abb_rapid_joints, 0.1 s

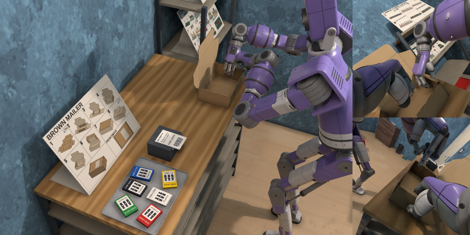R joints 58 41 -23 85 88 -91 -73, 480 -225 860, 1 7 -100, -3 100 7, 3, tips 14 39 122, 19 56 124, 5 57 124, -13 57 120. L joints 70 4 -73 117 -5 -92 58, 433 -156 950, 35 -13 -93, -85 36 -37, 0, tips 21 -44 80, 17 -48 125, 6 -43 74, -10 -40 66. Torso joints 431. Base. Camera 67 1389 2067, 30 -66 -68, -91 -41 0
T_ROB_R: MoveAbsJ [57.9,41.5,-22.8,85.1,87.8,-91.2,-73.0], vmax, fine, tool0;
T_ROB_R: g_MoveTo 3.0;
T_ROB_R: Set_thumb [14.0,38.6,122.5];
T_ROB_R: Set_index [19.3,56.4,124.3];
T_ROB_R: Set_middle [4.6,56.9,123.8];
T_ROB_R: Set_ring [-12.9,57.5,119.9];
T_ROB_L: MoveAbsJ [70.2,3.9,-73.5,117.3,-5.2,-91.9,57.5], vmax, fine, tool0;
T_ROB_L: g_MoveTo 0.0;
T_ROB_L: Set_thumb [21.0,-44.2,80.2];
T_ROB_L: Set_index [17.2,-47.9,124.6];
T_ROB_L: Set_middle [6.1,-43.3,74.4];
T_ROB_L: Set_ring [-9.9,-40.2,66.2];
Set_torso [430.6];
Set_base [0.0,0.0,0.0];

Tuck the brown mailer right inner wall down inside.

T_ROB_R: MoveAbsJ [57.7,41.3,-23.0,84.6,87.5,-90.9,-73.3], vmax, fine, tool0;
T_ROB_R: g_MoveTo 0.0;
T_ROB_R: Set_thumb [19.5,72.2,104.0];
T_ROB_R: Set_index [19.9,36.5,114.5];
T_ROB_R: Set_middle [5.0,47.4,119.8];
T_ROB_R: Set_ring [-11.8,53.7,119.1];
T_ROB_L: MoveAbsJ [69.4,-1.1,-78.9,112.5,-15.8,-95.5,64.1], vmax, fine, tool0;
T_ROB_L: Set_thumb [21.0,-44.3,79.9];
T_ROB_L: Set_index [17.4,-48.3,124.7];
T_ROB_L: Set_middle [6.0,-43.5,74.5];
T_ROB_L: Set_ring [-9.9,-40.2,66.1];
